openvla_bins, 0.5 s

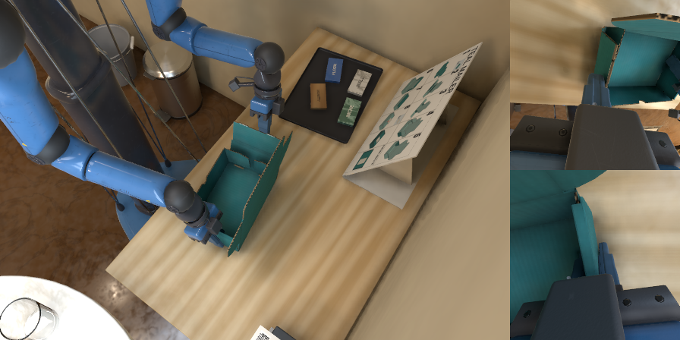R -96 190 1140, 37 58 73, -45 80 -40, 13. L 26 -108 1153, -4 71 70, -45 61 -65, 0. Base. Camera 1912, -4 -47 -88

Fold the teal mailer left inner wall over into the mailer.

128 128 128 128 128 128 11 114 148 111 135 134 123 0 128 128 128
